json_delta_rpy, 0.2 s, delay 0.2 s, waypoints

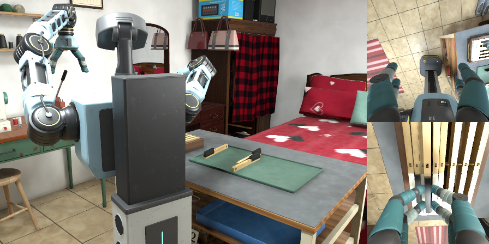R 505 -369 103, 0 0 -100, -98 -19 0, 5, tips 19 -11 130, 19 11 130, -19 11 130, -19 -10 131. L 475 60 429, 0 0 -100, 0 -100 0, 112, tips 19 66 131, 19 -66 131, -19 -66 131, -19 66 131. Base. Camera -874 406 520, 81 -54 -23, -56 -83 0

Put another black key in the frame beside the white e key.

{"right": {"position": {"x": -3.4, "y": -0.6, "z": -1.8}, "rotation": {"roll": 0.0, "pitch": -0.4, "yaw": -0.2}, "grip": 0.00, "thumb": {"thumb_x": 0.0, "thumb_y": 11.4, "thumb_z": -5.0}, "index": {"index_x": 0.0, "index_y": -17.8, "index_z": -9.4}, "middle": {"middle_x": 0.0, "middle_y": -16.9, "middle_z": -9.1}, "ring": {"ring_x": 0.0, "ring_y": 18.1, "ring_z": -9.4}}, "left": {"position": {"x": -0.4, "y": 0.5, "z": -0.2}, "rotation": {"roll": -0.1, "pitch": -0.1, "yaw": 0.0}}, "base": {"forward": 0.1, "left": -0.2, "turn_left": 0.1}}
